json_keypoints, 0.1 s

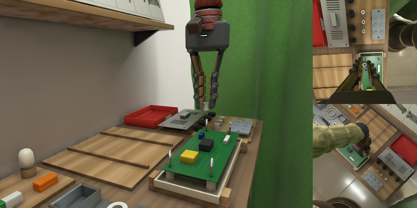R 494 -253 940, 0 1 -100, -78 62 1, 13. Camera 705 248 1056, -16 -96 -22, -98 18 -3
{"arm": {"points": [494.8, -254.8, 1060.1, 507.0, -263.6, 939.9, 481.4, -243.3, 940.2]}}

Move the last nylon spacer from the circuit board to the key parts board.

{"arm": {"points": [462.7, -293.6, 1047.7, 473.1, -302.6, 927.5, 449.7, -284.1, 927.8]}}
